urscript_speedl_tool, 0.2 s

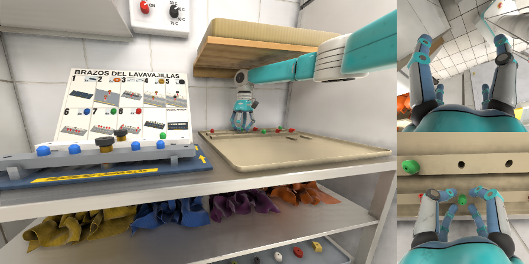R 197 105 597, -1 100 1, -83 -1 56, 35, tips 0 -24 123, 24 0 123, 0 24 124, -24 0 123. L -404 10 -105, 0 100 0, 83 0 56, 126, tips 0 73 123, 73 0 123, 0 -73 123, -73 0 123. Base. Head -34 12. Camera 136, 0 20 98, 100 0 0

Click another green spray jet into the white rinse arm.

speedl(in_tool([0.001, -0.001, -0.001, 0.02, 0.00, 0.00]), a=5) # right
rq_move(189) # right
set_thumb([0.000, 0.011, 0.000]) # right
set_index([-0.007, 0.000, 0.000]) # right
set_middle([0.000, -0.015, 0.000]) # right
set_ring([0.014, 0.000, 0.000]) # right
speedl(in_tool([0.000, 0.000, 0.000, 0.00, 0.00, 0.00]), a=5) # left
rq_move(0) # left
set_thumb([0.000, 0.000, 0.000]) # left
set_index([0.000, 0.000, 0.000]) # left
set_middle([0.000, 0.000, 0.000]) # left
set_ring([0.000, 0.000, 0.000]) # left
set_base([0.000, 0.000, 0.00])
set_head([0.00, 0.00])
